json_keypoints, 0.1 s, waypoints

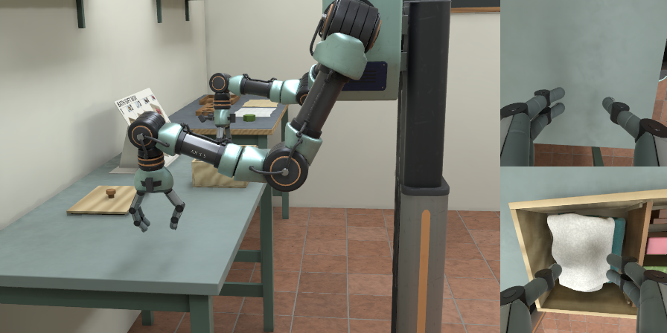R 480 -497 100, 0 12 -99, -1 -99 -12, 59, tips 0 -38 145, 12 38 147, -12 38 146. L 512 197 85, -1 -17 -98, -100 -1 1, 50, tips 0 34 146, 12 -33 147, -12 -33 147. Base. Camera 110 1551 563, 13 -96 -24, -99 -13 -2
{"right": {"points": [480.0, -511.1, 219.3, 480.4, -457.4, 104.9, 479.5, -536.3, 95.5], "thumb": [0.0, -38.1, 145.4], "index": [11.5, 38.3, 146.6], "middle": [-11.5, 38.4, 146.2]}, "left": {"points": [513.1, 218.2, 202.9, 477.4, 197.0, 85.0, 547.4, 197.9, 84.4], "thumb": [0.0, 34.2, 145.6], "index": [11.5, -32.9, 146.8], "middle": [-11.5, -33.1, 146.8]}, "base": [0.0, 0.0, 0.000]}

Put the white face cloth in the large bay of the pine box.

{"right": {"points": [478.1, -517.1, 210.8, 478.6, -460.0, 98.1, 477.9, -538.2, 86.2], "thumb": [0.0, -39.0, 145.4], "index": [11.5, 37.1, 146.6], "middle": [-11.5, 37.2, 146.2]}, "left": {"points": [512.8, 219.1, 203.1, 476.9, 196.8, 85.4, 547.5, 197.7, 84.9], "thumb": [0.0, 34.9, 145.6], "index": [11.5, -32.5, 146.7], "middle": [-11.5, -32.7, 146.7]}, "base": [-0.1, 0.2, 0.000]}
